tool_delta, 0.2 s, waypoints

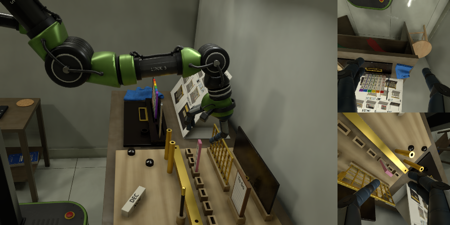R 134 452 721, -22 94 27, -82 -33 46, 60, tips 0 -39 145, 12 38 146, -12 38 146. L -349 464 1172, 47 88 7, -14 0 99, 126, tips 0 72 146, 12 -71 147, -12 -71 147. Base. Camera 1423, 4 48 88, 100 -7 0

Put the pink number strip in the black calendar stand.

R504494501501500500500t500500500i500500500m500500500 L500500500500500500499t500500500i500501500m500500501 B500500500
